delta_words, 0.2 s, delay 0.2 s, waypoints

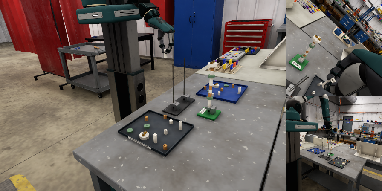R 86 159 800, 0 100 0, 70 0 -72, 5, tips 16 34 124, 22 54 125, 5 55 125. Base. Camera 473, -3 42 91, 100 8 0

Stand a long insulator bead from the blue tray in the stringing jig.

R right 63 down 1 away 63 ccw 10 close 5t500507498i499496498m500497498 B500500500
